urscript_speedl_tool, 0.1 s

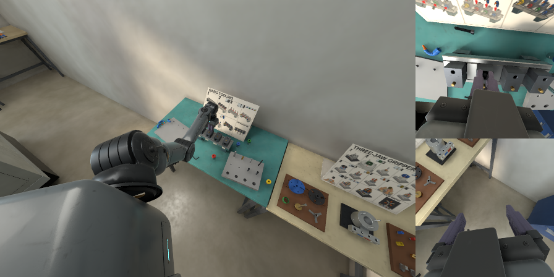R 431 695 -267, 62 79 4, 20 -11 -97, 94. L 24 819 648, 0 100 0, 80 0 -59, 12. Base. Head 76 56. Camera 1800, 0 83 56, 100 0 0

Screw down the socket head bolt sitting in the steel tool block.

speedl(in_tool([0.000, 0.000, 0.000, 0.00, 0.00, 0.00]), a=5) # right
rq_move(0) # right
speedl(in_tool([0.000, 0.000, 0.000, 0.01, 0.00, 2.08]), a=5) # left
rq_move(255) # left
set_base([0.000, 0.000, 0.00])
set_head([0.00, 0.00])
